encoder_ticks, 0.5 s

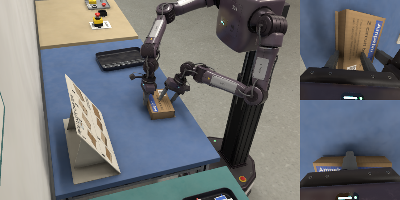R joints 71 13 -99 66 -59 -14 -33, 550 -12 33, 16 12 -98, -11 -98 -14, 0. L joints 11 21 -60 104 17 -74 -50, 438 6 41, 49 -5 -87, 87 -10 49, 59. Torso joints 855. Base. Camera 999 1229 1029, -29 -75 -59, -94 33 4
2860,2190,923,2795,1375,1886,1670,0,2175,2284,1364,3234,2238,1203,1479,59,855,0,0,2048

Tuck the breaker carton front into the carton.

2860,2189,924,2794,1374,1890,1668,0,2178,2281,1362,3217,2239,1220,1482,58,854,0,0,2048
